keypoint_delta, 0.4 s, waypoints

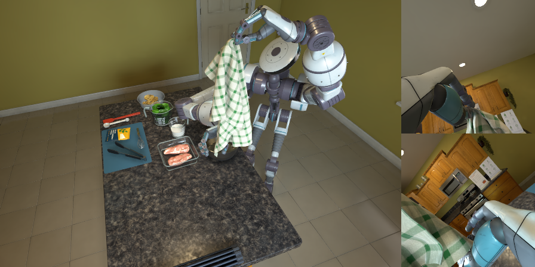R 41 807 820, -1 21 -98, -100 1 2, 56, tips 21 20 153, 30 96 155, 5 97 154. L 111 298 814, -88 48 -1, 46 86 19, 0, tips 18 -48 153, 31 -64 155, 6 -58 152. Camera 1156, -2 65 76, 100 3 0

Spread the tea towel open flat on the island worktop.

R500489500486500499513499499t500506500i500492500m500493500 L500499501t507464483i496528487m500506497
